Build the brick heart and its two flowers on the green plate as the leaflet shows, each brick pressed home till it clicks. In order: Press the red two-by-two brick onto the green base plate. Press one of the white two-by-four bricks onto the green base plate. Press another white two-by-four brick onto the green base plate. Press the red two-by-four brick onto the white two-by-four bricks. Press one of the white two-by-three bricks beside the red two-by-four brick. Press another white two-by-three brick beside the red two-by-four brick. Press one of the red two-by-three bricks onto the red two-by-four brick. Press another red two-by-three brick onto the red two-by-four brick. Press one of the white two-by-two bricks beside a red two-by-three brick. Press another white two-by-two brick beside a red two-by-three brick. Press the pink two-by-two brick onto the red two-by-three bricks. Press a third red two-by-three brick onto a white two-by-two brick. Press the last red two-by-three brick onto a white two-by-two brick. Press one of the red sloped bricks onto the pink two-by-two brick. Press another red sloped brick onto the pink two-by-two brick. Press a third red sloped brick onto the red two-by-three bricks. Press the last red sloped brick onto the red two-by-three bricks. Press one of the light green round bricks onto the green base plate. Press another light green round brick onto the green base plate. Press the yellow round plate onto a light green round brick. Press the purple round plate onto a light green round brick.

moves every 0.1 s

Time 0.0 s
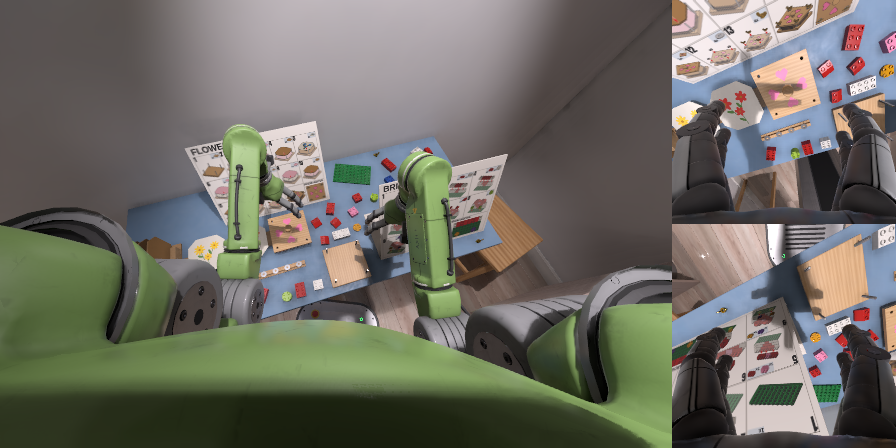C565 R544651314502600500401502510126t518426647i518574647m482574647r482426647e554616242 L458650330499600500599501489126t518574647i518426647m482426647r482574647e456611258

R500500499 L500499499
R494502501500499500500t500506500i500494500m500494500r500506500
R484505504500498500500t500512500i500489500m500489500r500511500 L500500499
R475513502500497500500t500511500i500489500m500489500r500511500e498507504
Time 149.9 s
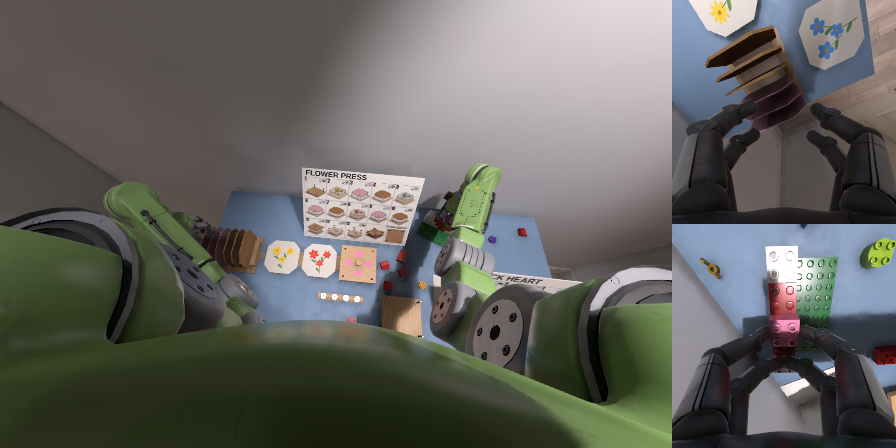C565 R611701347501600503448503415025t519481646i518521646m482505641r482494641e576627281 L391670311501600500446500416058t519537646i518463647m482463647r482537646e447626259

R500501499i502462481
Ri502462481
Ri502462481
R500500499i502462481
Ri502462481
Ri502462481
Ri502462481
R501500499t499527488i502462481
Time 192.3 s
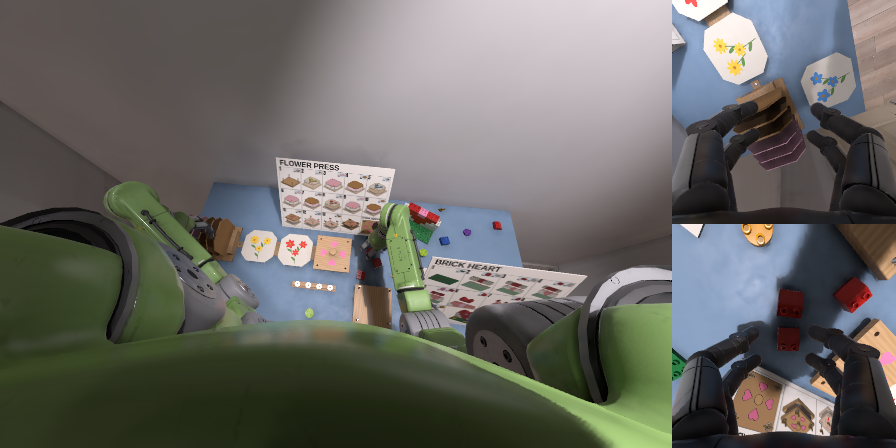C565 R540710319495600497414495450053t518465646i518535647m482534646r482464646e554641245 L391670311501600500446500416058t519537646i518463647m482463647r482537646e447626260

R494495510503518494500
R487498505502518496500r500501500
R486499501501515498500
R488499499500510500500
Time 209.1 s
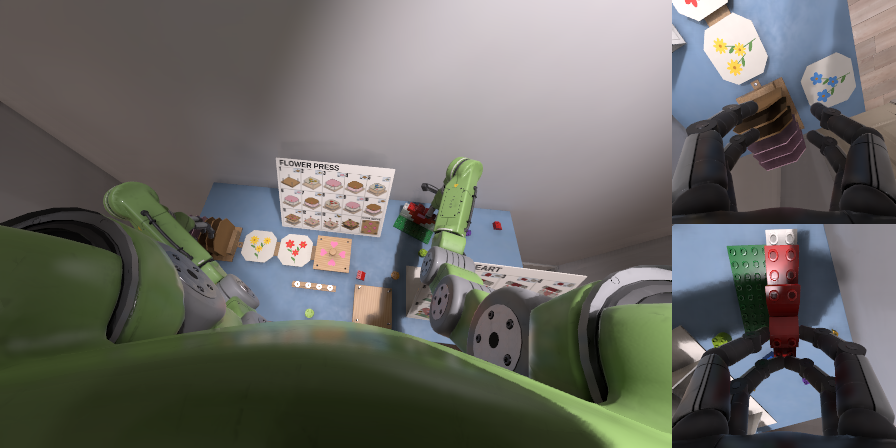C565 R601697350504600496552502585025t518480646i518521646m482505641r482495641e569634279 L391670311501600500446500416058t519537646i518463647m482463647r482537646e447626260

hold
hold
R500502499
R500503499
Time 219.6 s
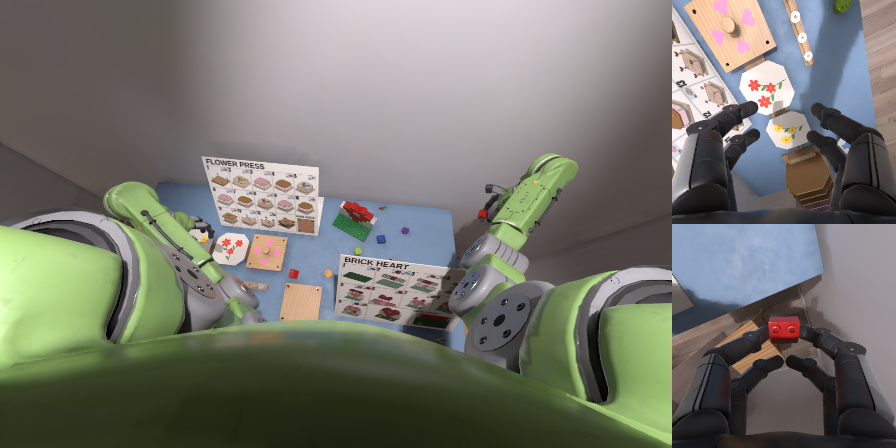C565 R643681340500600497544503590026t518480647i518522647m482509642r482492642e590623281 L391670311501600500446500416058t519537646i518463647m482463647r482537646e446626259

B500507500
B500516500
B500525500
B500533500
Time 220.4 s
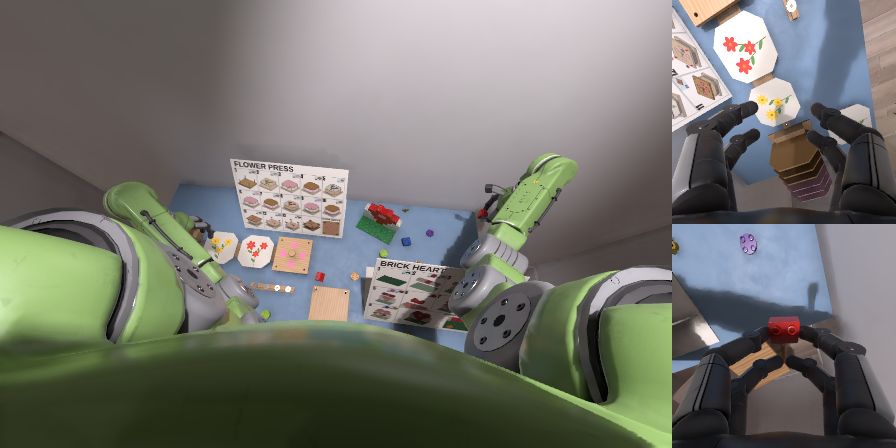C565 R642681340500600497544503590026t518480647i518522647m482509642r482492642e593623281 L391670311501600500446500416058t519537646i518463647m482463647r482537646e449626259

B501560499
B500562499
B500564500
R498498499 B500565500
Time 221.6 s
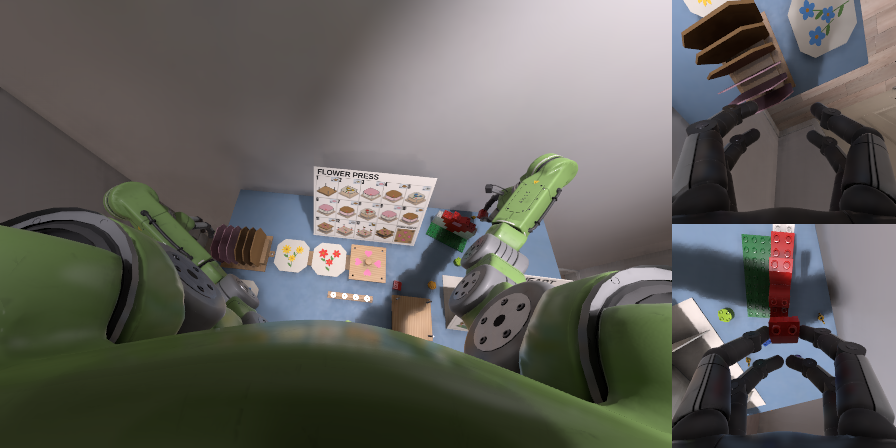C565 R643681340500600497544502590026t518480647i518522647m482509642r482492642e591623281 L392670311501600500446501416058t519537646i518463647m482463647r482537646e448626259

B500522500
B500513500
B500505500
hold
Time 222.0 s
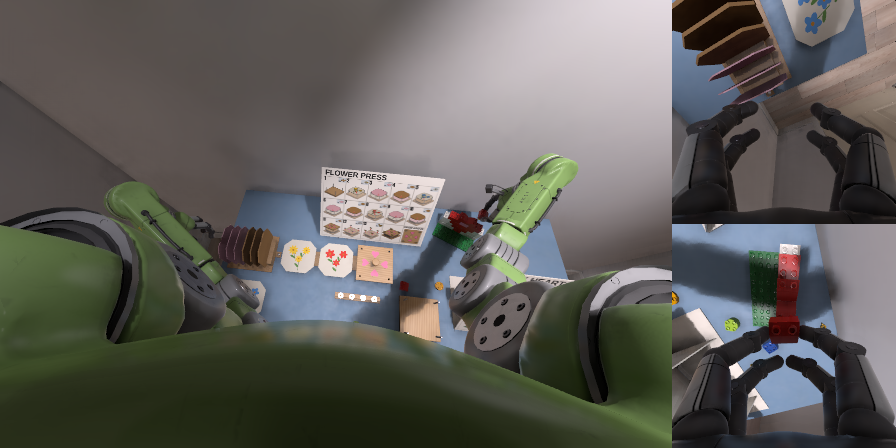C565 R643681340500600497544502590026t518480647i518522647m482509642r482492642e592623281 L392670311501600500446501416058t519537646i518463647m482463647r482537646e448626259

hold
hold
hold
hold
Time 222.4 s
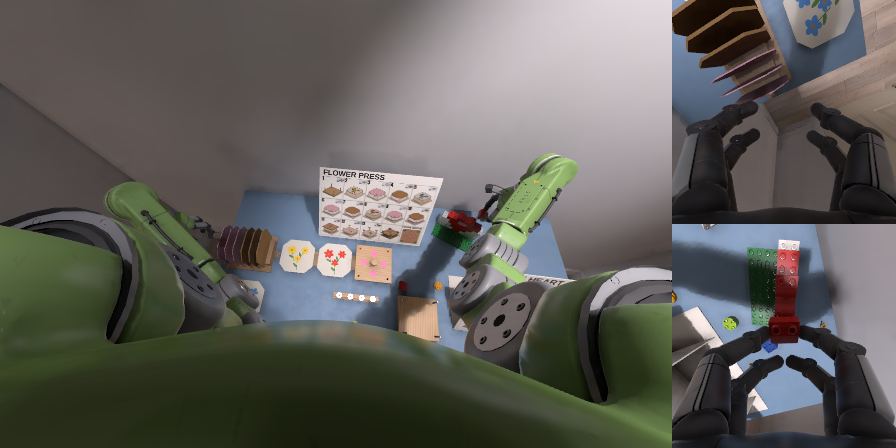C565 R642681340500600497544503590026t518480647i518522647m482509642r482492642e590623281 L391669311501600500446500416058t519537646i518463647m482463647r482537646e446626260

R505504494500503500500
R514512490500505500500
R515521489501506500500
R512526491501506500500
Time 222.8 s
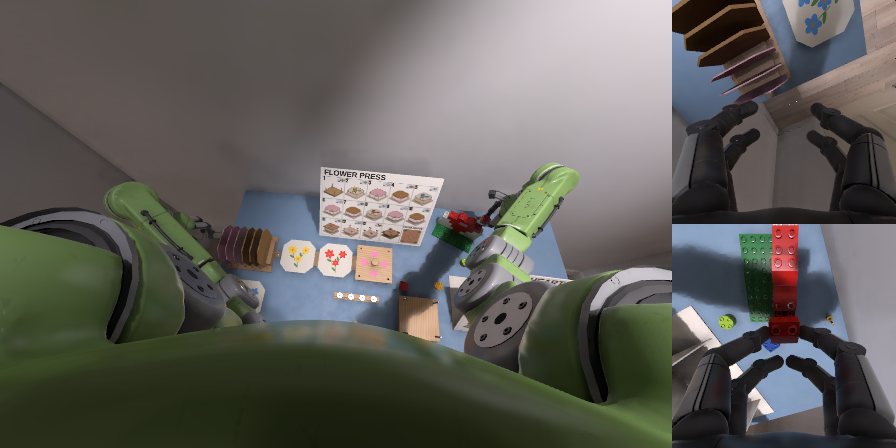C565 R648688336499600497550503586026t518480647i518522647m482509642r482492642e593623280 L391670311501600500446500416058t519537646i518463647m482463647r482537646e446626259

R506525495
R501519497
R499510498
hold
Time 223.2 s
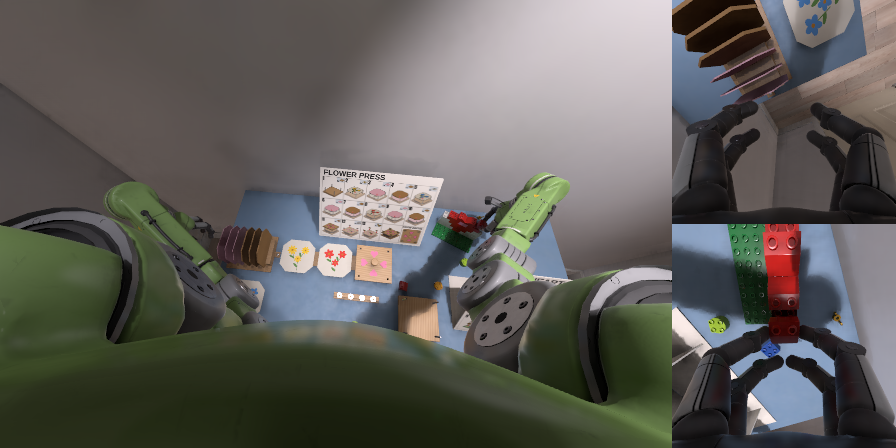C565 R649695335499600498552502586026t518480647i518522647m482509642r482492642e594623280 L391670311501600500446500416058t519537646i518463647m482463647r482537646e446626259

R499499499
hold
Rt500513496i500481493m500497499r500503499
R497501501t500521491i500470486m500486493r500514493
R494503503t500527487i500462480m500479488r500521488
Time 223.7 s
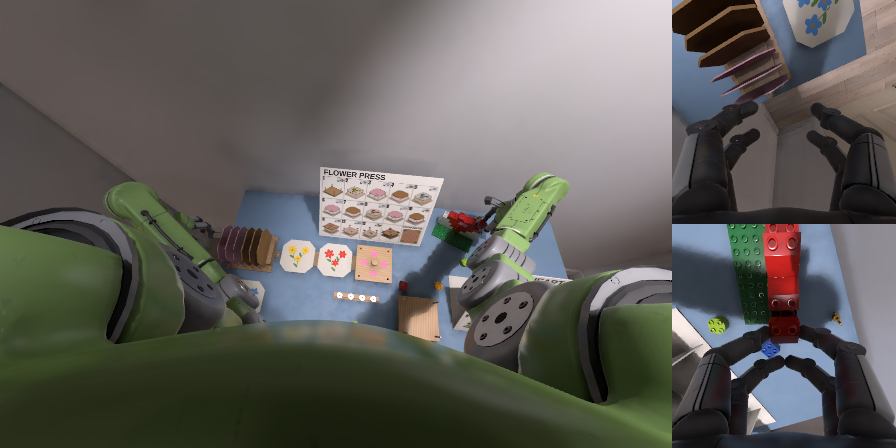C565 R649695336500600498552502586026t518480647i518522647m482507641r482494641e593623280 L391669311501600500446500416058t519537646i518463647m482463647r482537646e446626260

R494503502
R496501501t500528487i500461479m500480489r500520489
R498501500
Rr500519489
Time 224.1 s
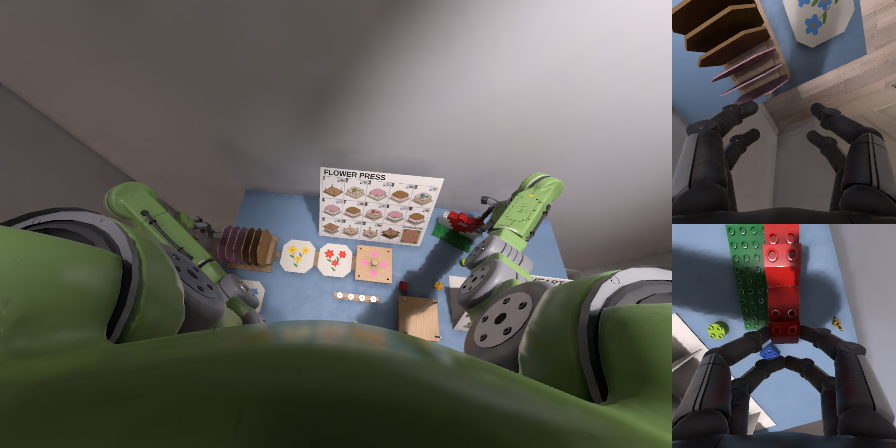C565 R647697337500600498552502586025t518481646i518522646m482506641r482495641e593624281 L391670311501600500446500416058t519537646i518463647m482463647r482537646e446626259

R499500499
R499500499
R500500499
hold
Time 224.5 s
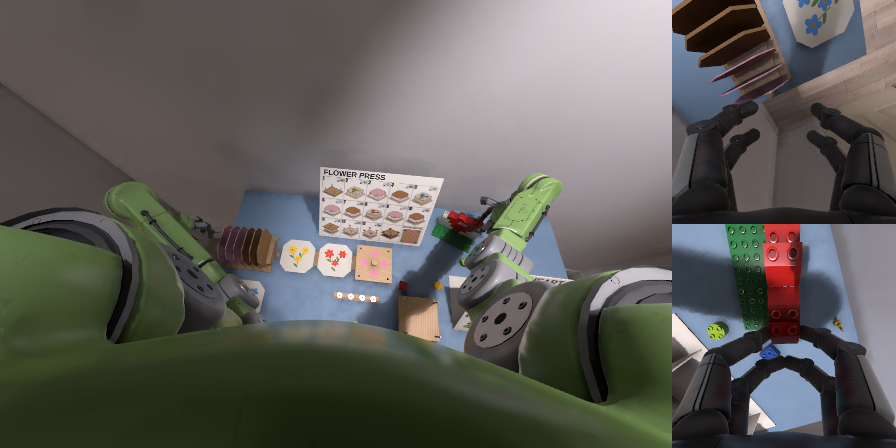C565 R647697337500600498552502586025t518481646i518522646m482506641r482495641e593624281 L391670311501600500446500416058t519537646i518463647m482463647r482537646e446626260

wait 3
R499501499
R499502499
R499504499500501500500
R499507499
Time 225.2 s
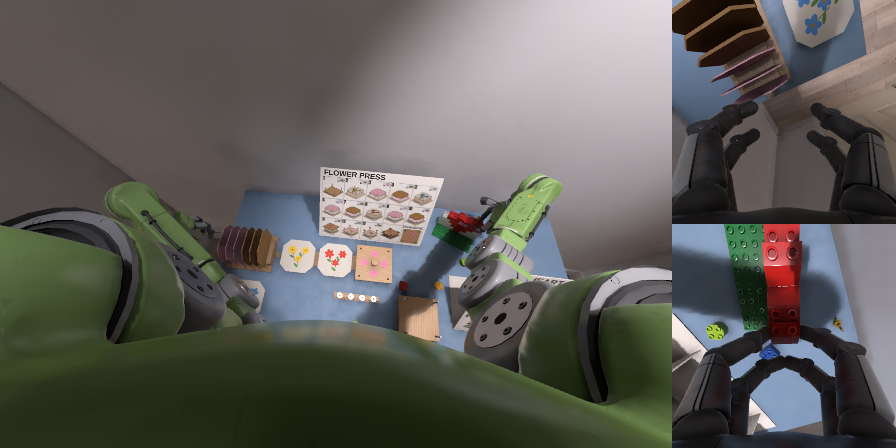C565 R647697337500600498552502585025t518481646i518521646m482506641r482495641e593623281 L391670311501600500446500416058t519537646i518463647m482463647r482537646e447626260

R499508499500500500500
R499509499
hold
hold
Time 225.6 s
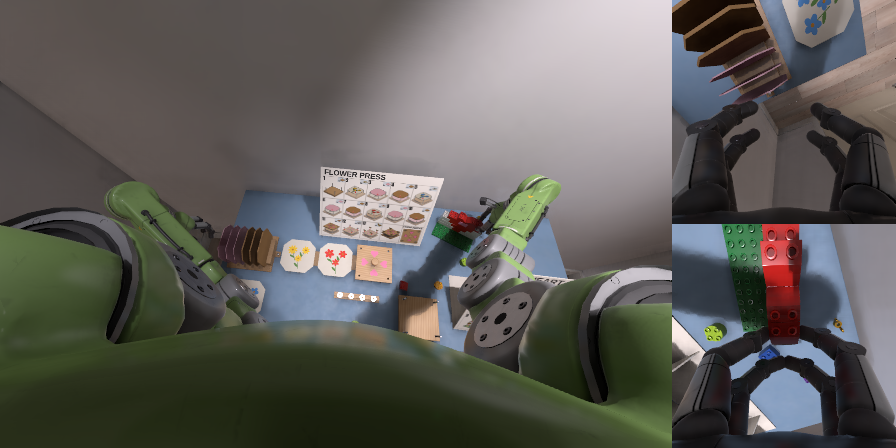C565 R648698338500600499552501585025t518481646i518521646m482506641r482495641e594623282 L391670311501600500446501416058t519537646i518463647m482463647r482537646e447626260

R499507499
Rt500521491i500469487m500485492r500515492
R498506499t500508498i500489497m500495498r500505498
R498505498t500499500i500500501m500501500r500499500
R498503498t500499500i500501500r500499500
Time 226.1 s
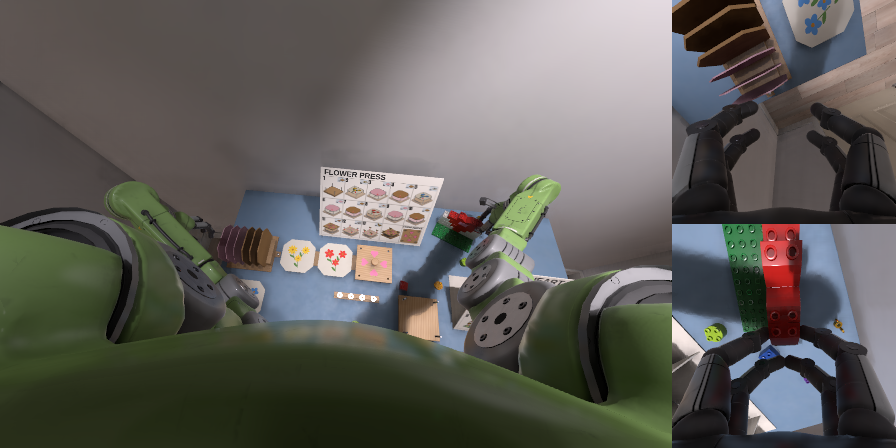C565 R647699337499600498552502585028t518479647i518523647m482507642r482494642e593623281 L391670311501600500446500416058t519537646i518463647m482463647r482537646e447626260

R499501499t500499500i500501500m500501500r500499500
Rt500498500i500501499m500502500r500498500
R499496498t500495500i500505500m500508501r500492501
R498487498t500488499i500511500m500518503r500481503
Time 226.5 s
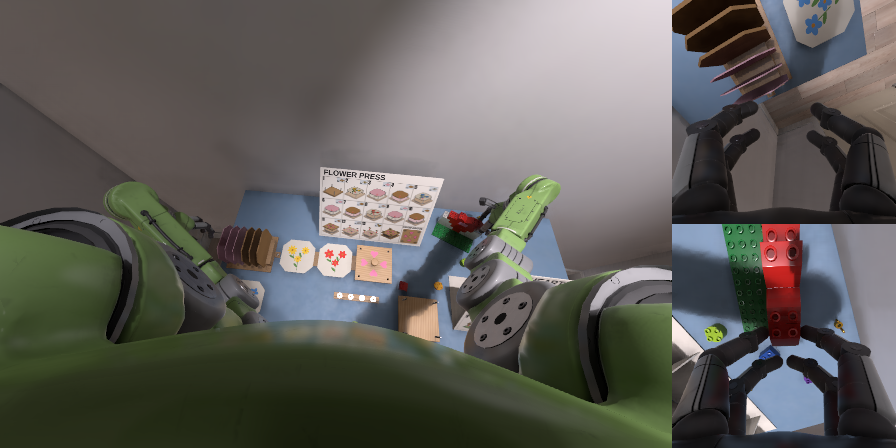C565 R647698336500600498552502585036t518474647i518527647m482512642r482488643e592624280 L391669311501600500446500416058t519537646i518463647m482463647r482537646e446626259

R497476497t500485500i500515500m500524504r500475504
R489468492500501500500t500491500i500510500m500520503r500479503
R478468485500503500500i500504500m500513502
R465483477499504501500r500494501
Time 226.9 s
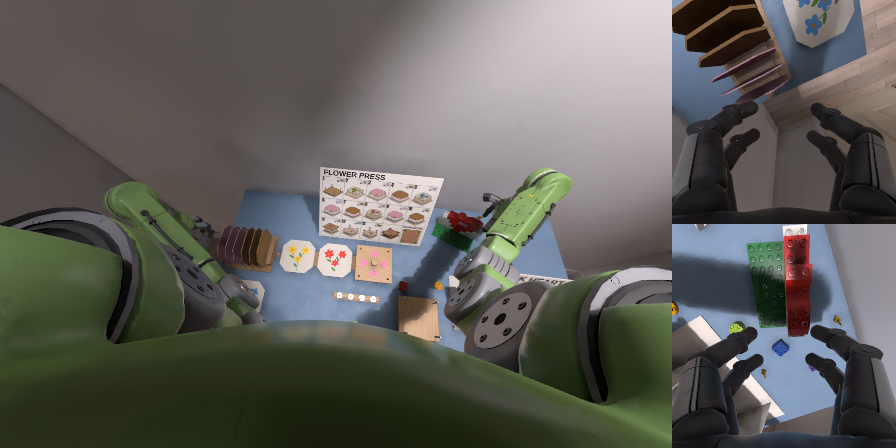C565 R642687333500600499554501584059t518463647i518538647m482534646r482466646e587628276 L391669311501600500446500416058t519537646i518463647m482463647r482537646e446626259

R457502472499504501500
R459516472499504501500
R467522476499504501500m500501500r500499500
R479525484499503501500
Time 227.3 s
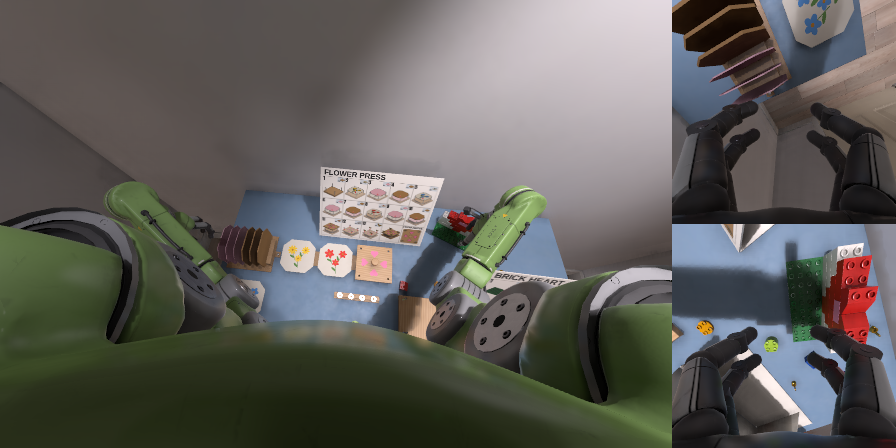C565 R626691323500600498559502581058t518463647i518538647m482536647r482464647e574637264 L391670311501600500446500416058t519537646i518463647m482463647r482537646e447626260

R489523492
R495514496
R498505498500501500500
R500500499
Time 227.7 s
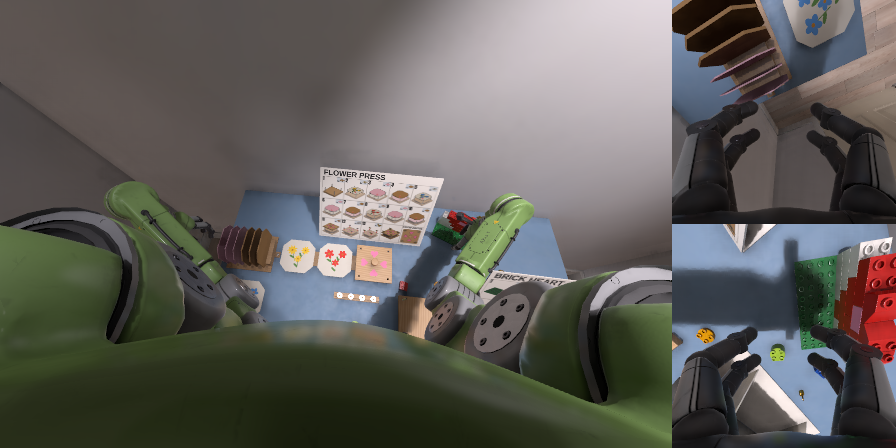C565 R622698320499600498561502580058t518463647i518537647m482537647r482463647e571639261 L391670311501600500446500416058t519537646i518463647m482463647r482537646e446626260

hold
B500501500
B497509500
B491522500
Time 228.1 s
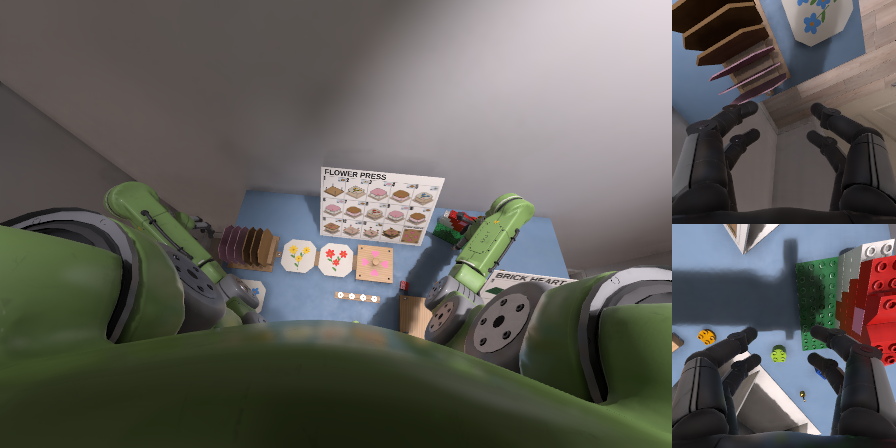C565 R622698320499600498561503580058t518463647i518537647m482537647r482463647e570639261 L391669311501600500446500416058t519537646i518463647m482463647r482537646e445626259

B486535500
B484542500
B485540501
B488530501
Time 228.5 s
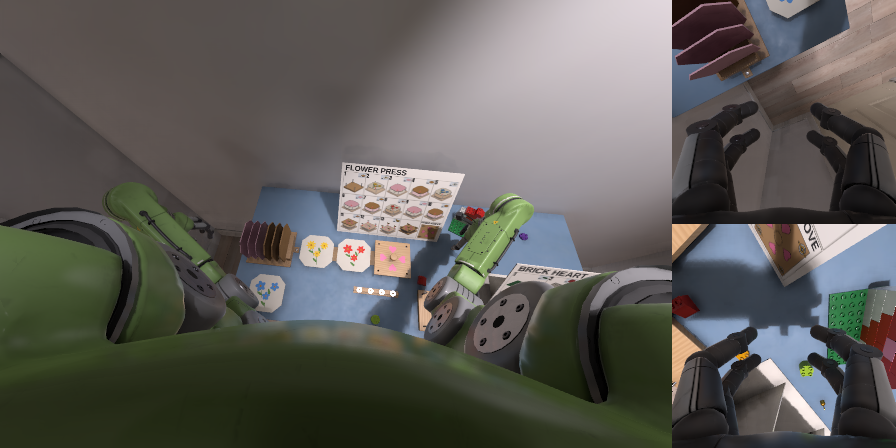C565 R624697321500600498561502580058t518463647i518537647m482537647r482463647e575639262 L392670311502600500446501416058t519537646i518463647m482463647r482537646e451626261

B494515500
hold
hold
hold
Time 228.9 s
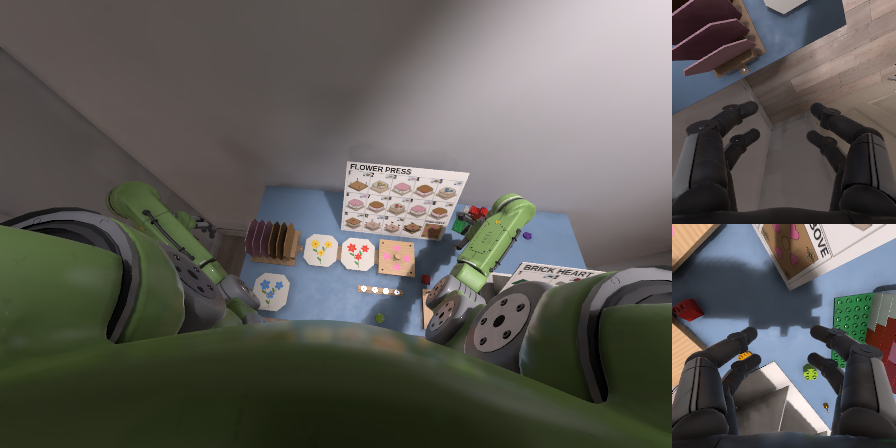C565 R623698320499600498561503580058t518463647i518537647m482537647r482463647e571639261 L392669311500600500446500416058t519537646i518463647m482463647r482537646e446626259

hold
hold
hold
hold
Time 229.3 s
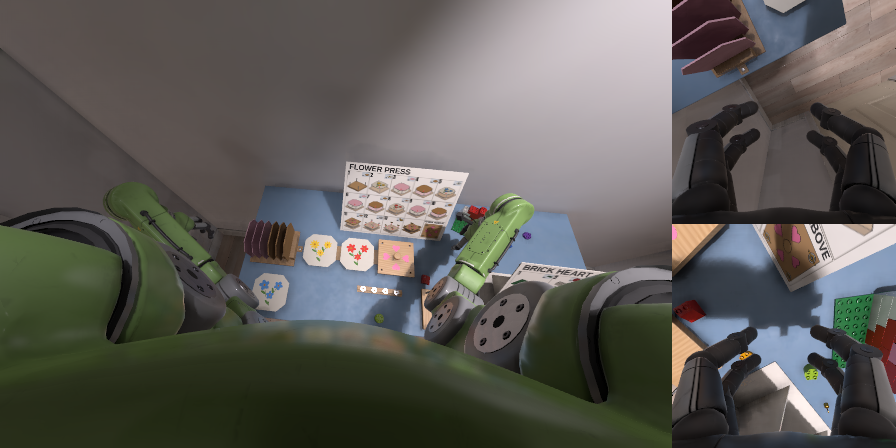C565 R623697320500600498561502580058t518463647i518537647m482537647r482463647e572639261 L392670311501600500446501416058t519537646i518463647m482463647r482537646e448626260

hold
hold
R494502494t500502500i500498500m500498500r500502500
R480501487t500503500i500496500m500496500r500504500
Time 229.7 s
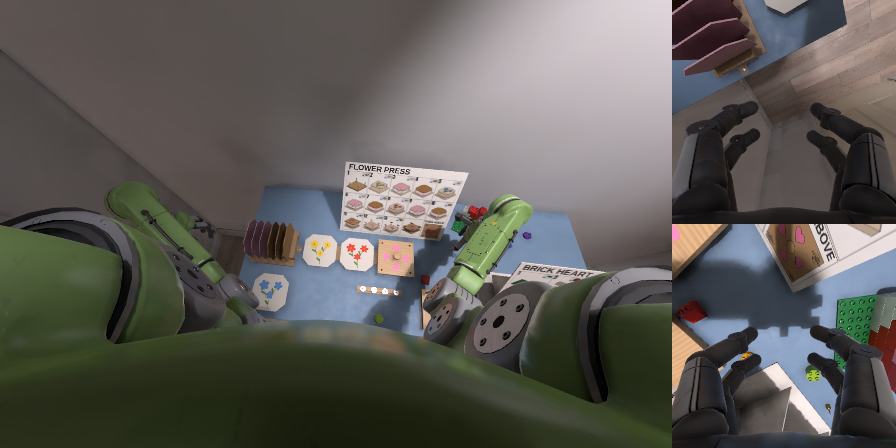C565 R619698319499600498560502580057t518464647i518537647m482536647r482464647e569639260 L391669311501600500446500416058t519537646i518463647m482463647r482537646e445626259

R465502477498501501500t500511498i500484497m500484497r500516497
R454504468496501504500t500501500i500499500m500499500r500502500
R447508460493501506500t500499500i500501500m500502500
R446512456491501507500i500505501
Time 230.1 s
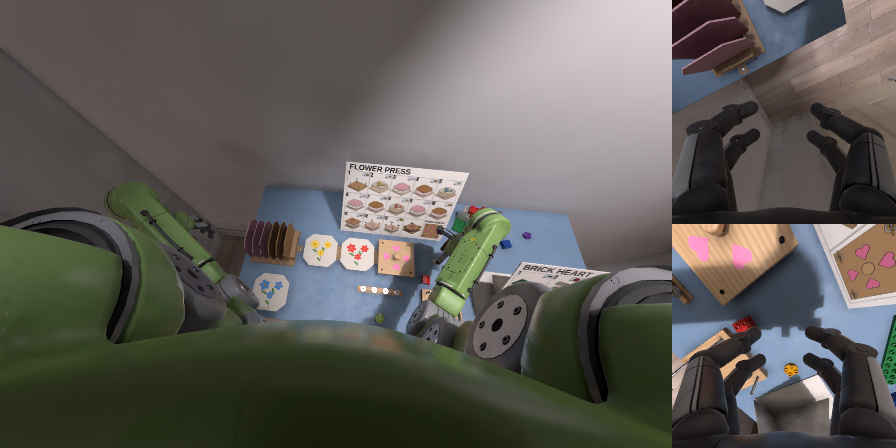C565 R600701305494599491561511578049t518467646i518532646m482532646r482468647e560643248 L392670311501600500446501416058t519537646i518463647m482463647r482537646e447626260

R456515464493500506500
R470516475
R483516485
R490514491500501501500
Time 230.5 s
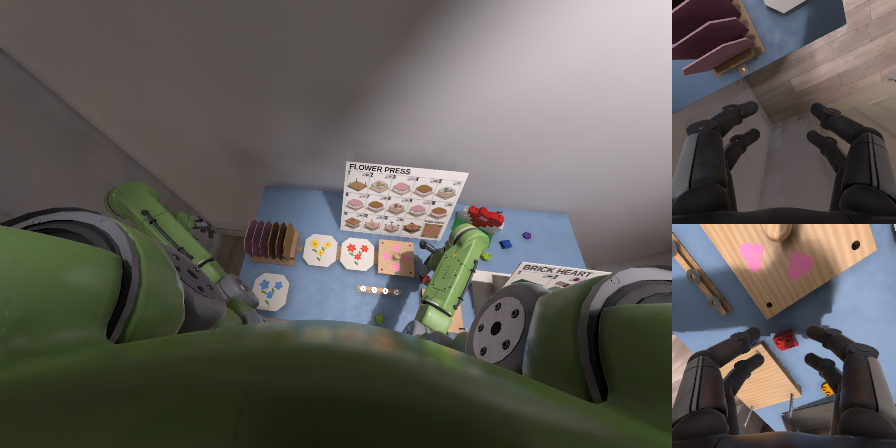C565 R588707295490599486561517578050t518467646i518533646m482533646r482467647e551643237 L391670311501600500446500416058t519537646i518463647m482463647r482537646e447626260

R495508495
hold
hold
R502502498
R503507497
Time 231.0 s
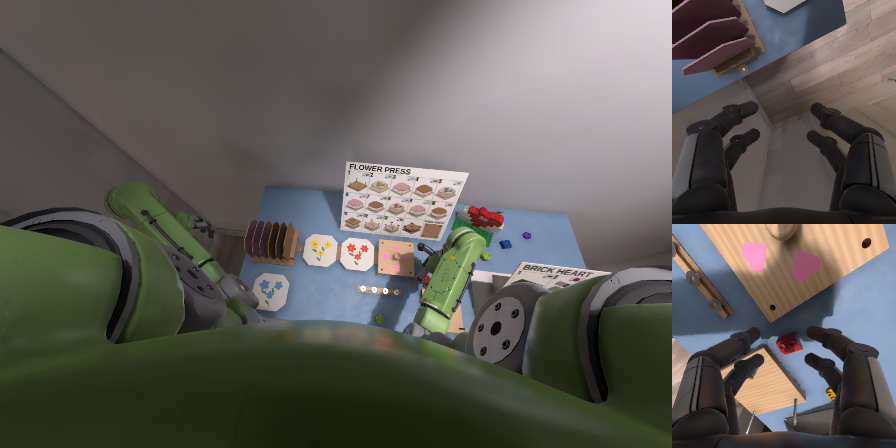C565 R588709294489599486561517577050t518467646i518533646m482533646r482467647e551643236 L391670311501600500446500416058t519537646i518463647m482463647r482537646e447626260

R502516498
R501523499500500499500
R501520500
R501513500500500500500
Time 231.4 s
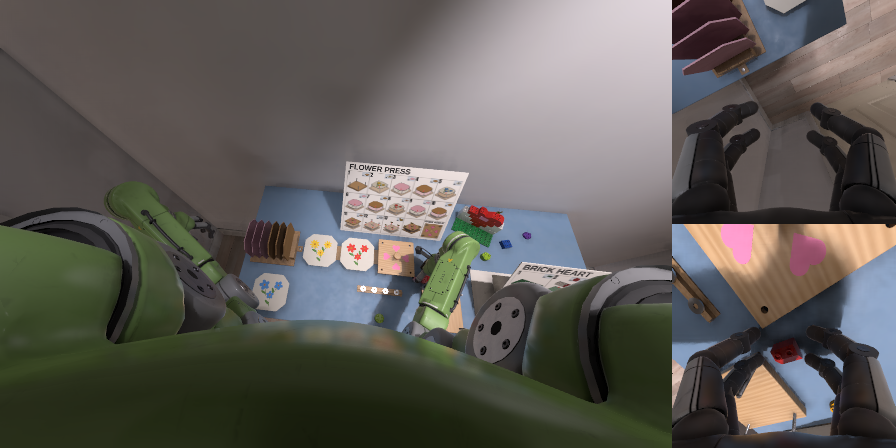C565 R588716294490598486561517577050t518467646i518533646m482533646r482467647e551644237 L391670311501600500446500416058t519537646i518463647m482463647r482537646e447626260

hold
R500502498
hold
Ri500501501m500501501
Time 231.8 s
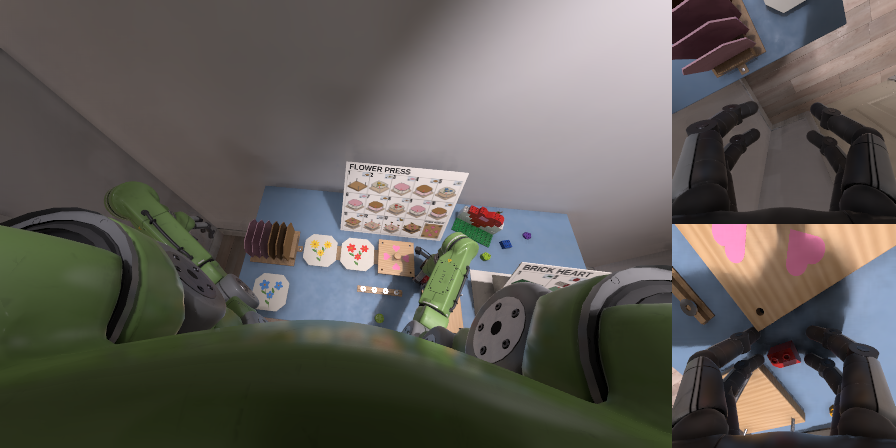C565 R589718294490599486561517577049t518467646i518532646m482533646r482467647e552644237 L391670311501600500446500416058t519537646i518463647m482463647r482537646e447626260

R500501498m500492501r500508500
Rm500494502r500507502
Rm500495502
Rm500502501
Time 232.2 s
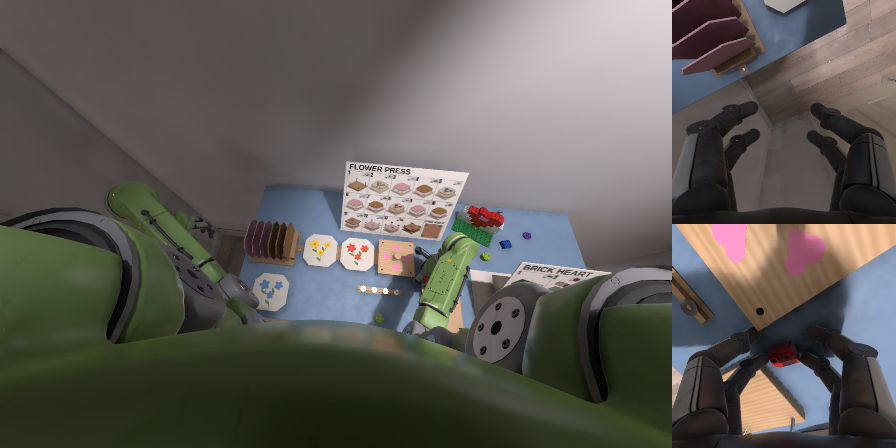C565 R589718294490599486561517577049t518467646i518532647m482528647r482473648e551644237 L391670311501600500446500416058t519537646i518463647m482463647r482537646e447626260

Rm500504501
Ri500499500m500505501
Ri500498500
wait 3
Rt500498500i500504500m500507499r500491498
Rm500509498
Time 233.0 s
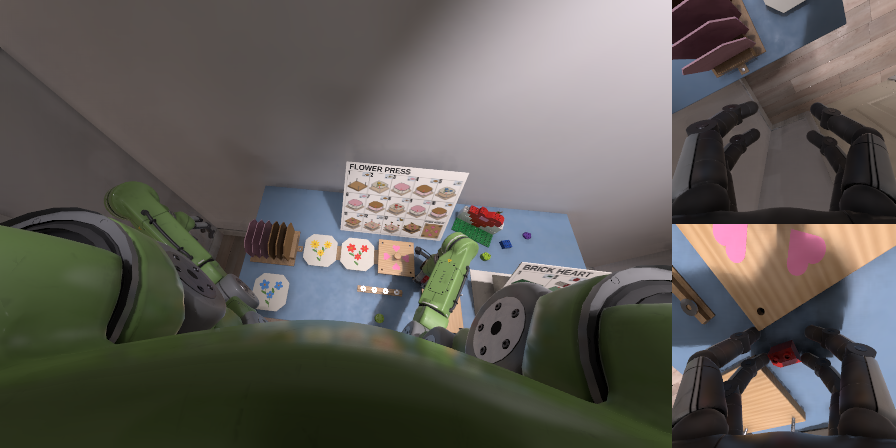C565 R589718294490599486561517577049t518466646i518531647m482529647r482473648e551644237 L391670311501600500446500416058t519537646i518463647m482463647r482537646e447626260

Rm500510499
Ri500504500
R500495499i500505500m500506500r500496500
R499484499r500496500
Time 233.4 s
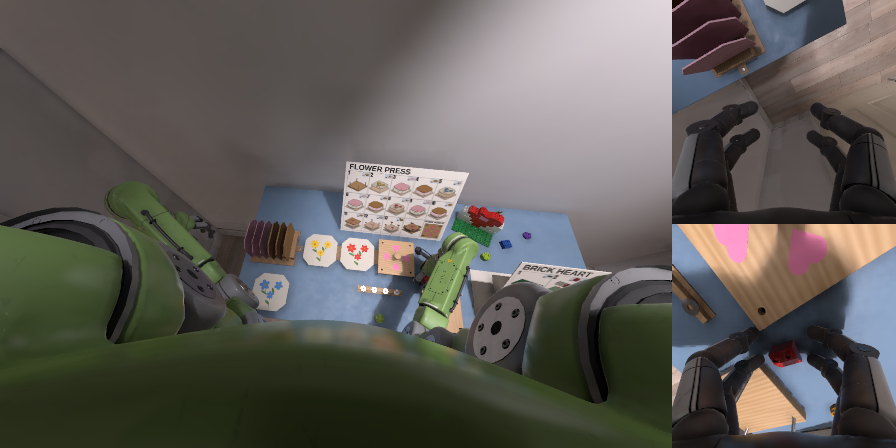C565 R588718294490599486561517577053t518465646i518534646m482537646r482467646e551644237 L391670311501600500446500416058t519537646i518463647m482463647r482537646e447626260

R499478499i500502500m500500501r500496500
R499478498i500500501m500497500r500499500
R500484497m500496500
R500493498i500499500m500497500r500501500
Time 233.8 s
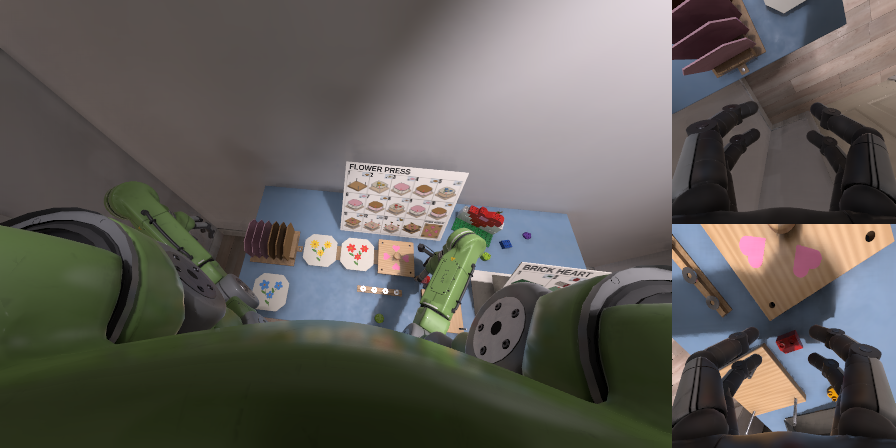C565 R588709293490599486561517577055t518465646i518536647m482537646r482464646e550643235 L391670311501600500446500416058t519537646i518463647m482463647r482537646e447626260

hold
hold
hold
hold
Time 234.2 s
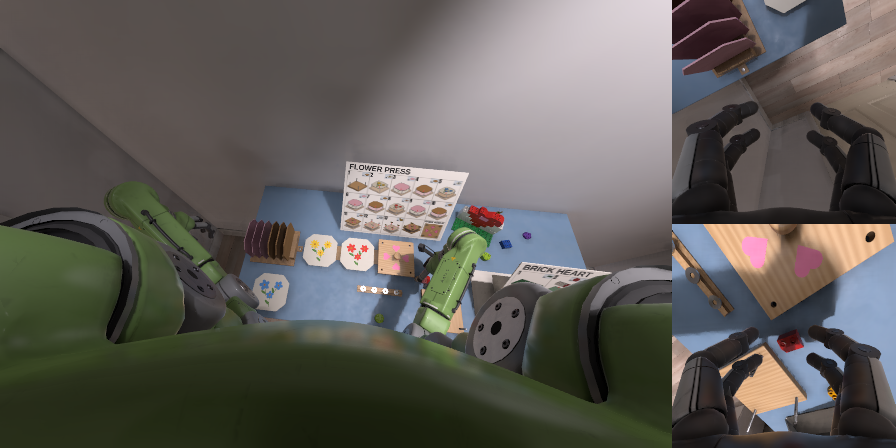C565 R588709293490598486561517577054t518465646i518535646m482535646r482465646e550643235 L391670311501600500446500416058t519537646i518463647m482463647r482537646e447626260

hold
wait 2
R501503501t500501500i500498500m500498500r500502500
R501508502t500507499i500489498m500490498r500511498
R500517501t500502500i500497500m500497500r500503500
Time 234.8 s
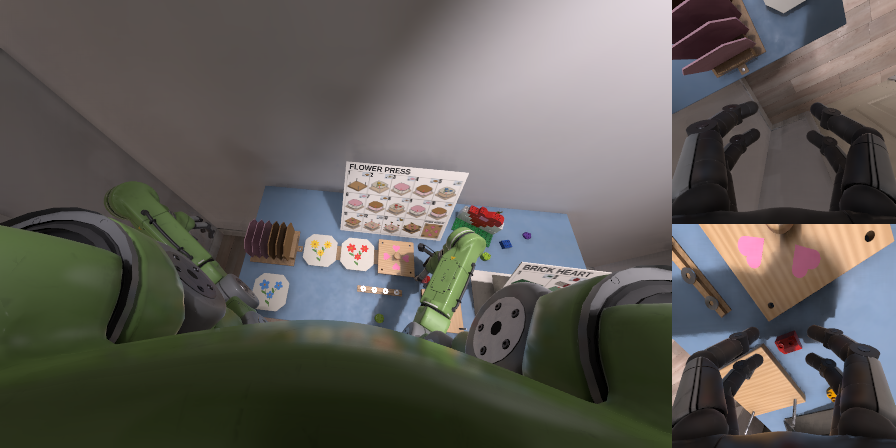C565 R588711294490598486561518577049t518467646i518532646m482532646r482468646e551644236 L391670311501600500446500416058t519537646i518463647m482463647r482537646e447626260

R500523500t500508499i500489498m500489498r500511498
R500519500t500498501i500504501m500504501r500496501
R500512499
hold
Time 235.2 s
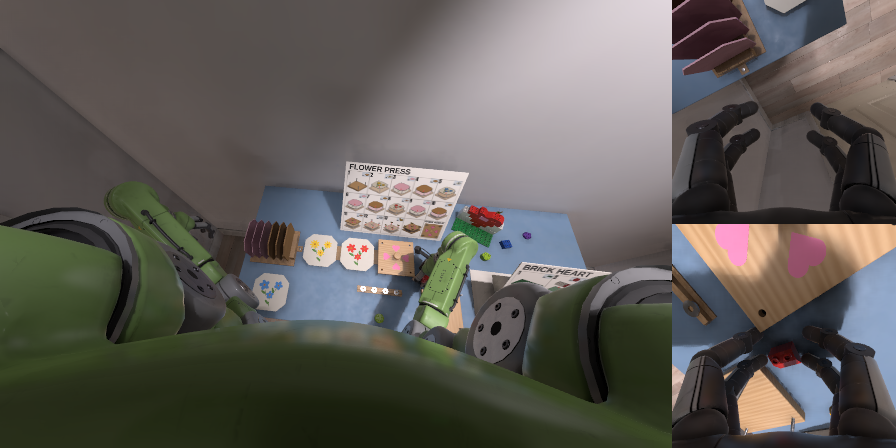C565 R588719294490598486561518577045t518469647i518529646m482530646r482470646e552644237 L391670311501600500446500416058t519537646i518463647m482463647r482537646e447626260

R500501498
Ri500504501
Ri500505501m500503501
Rm500500501r500510500
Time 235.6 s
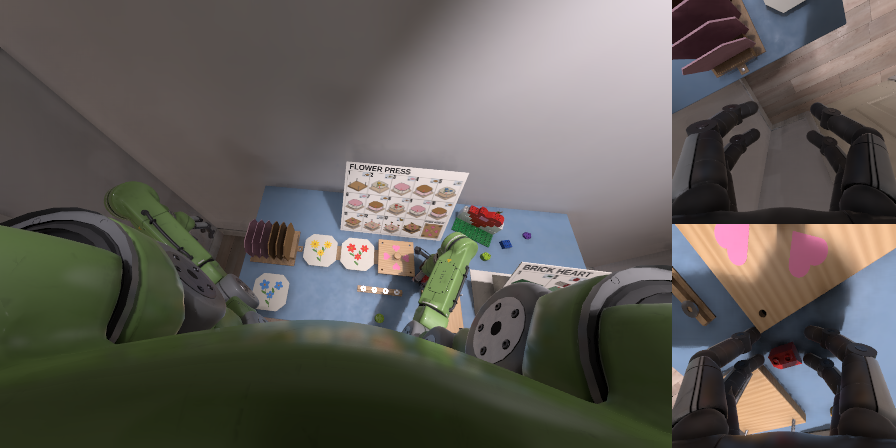C565 R588719294490599486561517577047t518467647i518530646m482531646r482468647e552644237 L391670311501600500446501416058t519537646i518463647m482463647r482537646e447626260

Rr500509500
Rr500514497
Rm500491500r500514496
Rm500494502r500514496
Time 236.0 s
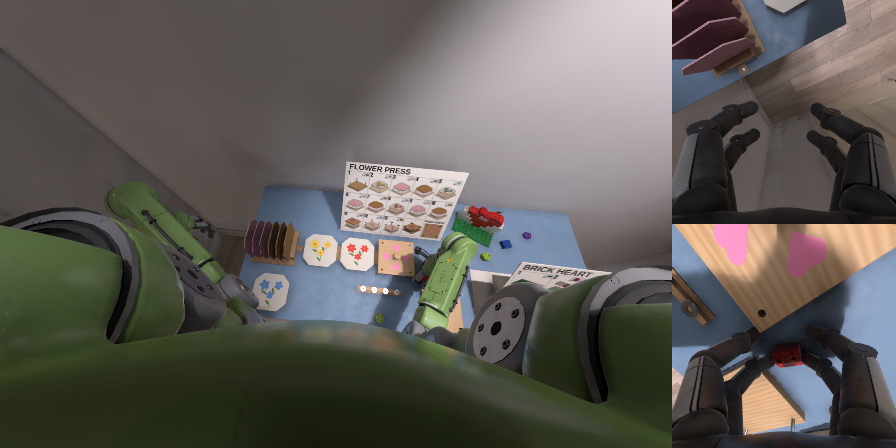C565 R588718294490599486561517577048t518467647i518531646m482529647r482483644e552644237 L391670311501600500446500416058t519537646i518463647m482463647r482537646e447626260

Rm500496502r500513495
Ri500502501r500513495
Ri500502500m500498501
R500503499500500501500i500501500
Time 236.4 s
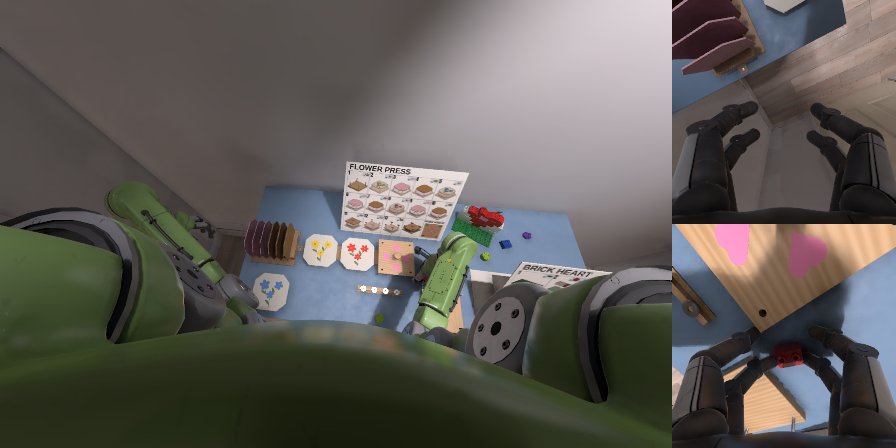C565 R588718294490599486561517577051t518467647i518534647m482529648r482485643e552644237 L392670311501600500446501416058t519537646i518463647m482463647r482537646e447626260

hold
hold
R503501500
R506499501
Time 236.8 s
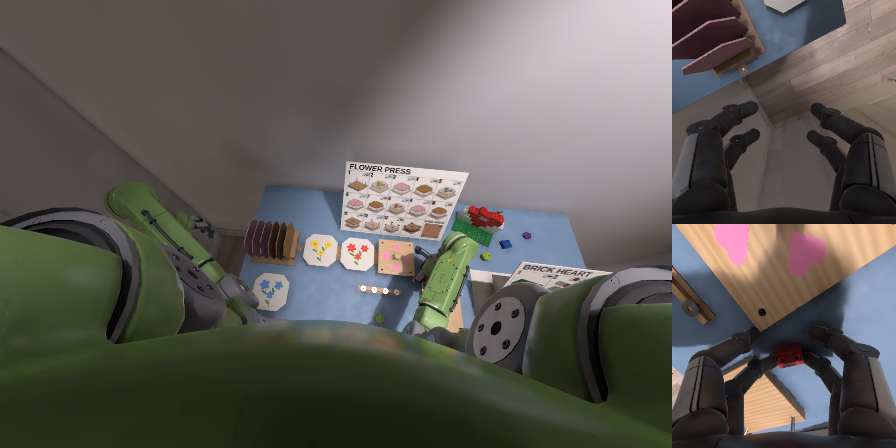C565 R589718294490599487561517577051t518467647i518535647m482530649r482486643e552644237 L392670311501600500446501416058t519537646i518463647m482463647r482537646e447626260

R511499503
R514500504m500494500r500509497
R515501504m500493499r500507498
R515501504
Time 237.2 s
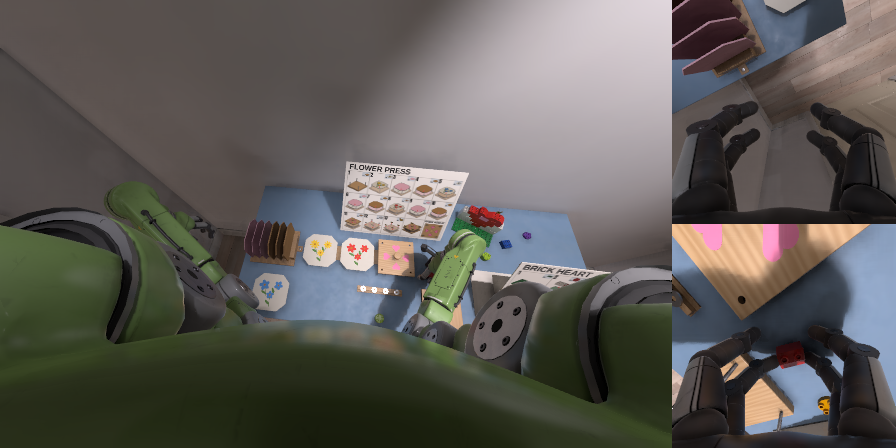C565 R594718296490599486561517577051t518467647i518535647m482531649r482487643e554644241 L391670311501600500446500416058t519537646i518463647m482463647r482537646e447626260

R512503503499500501500r500507497
R509504502
Rm500496500r500509496
R502503499
hold
